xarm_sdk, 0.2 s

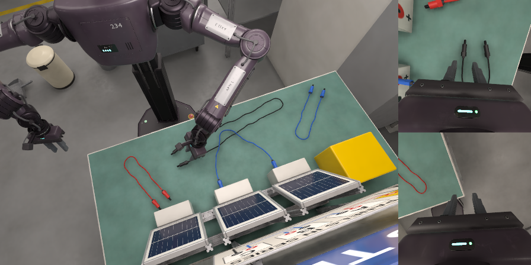R 410 -332 202, 26 0 -97, -1 -100 0, 36. L 458 202 93, 12 -32 -94, -94 -33 0, 36. Base. Camera 773 271 1092, -38 -2 -92, 9 99 -6
right.set_servo_cartesian([409.6, -331.7, 201.9, 179.9, -14.9, -0.4])
right.set_gripper_position(279)
left.set_servo_cartesian([458.3, 201.6, 92.7, -179.9, -20.0, -70.5])
left.set_gripper_position(278)
base.move(0.0, 0.0, 0.0)

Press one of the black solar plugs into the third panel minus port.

right.set_servo_cartesian([410.6, -328.0, 202.8, 179.6, -14.8, -0.4])
left.set_servo_cartesian([459.2, 204.9, 91.6, -180.0, -20.2, -70.4])
base.move(0.2, 1.0, 0.1)
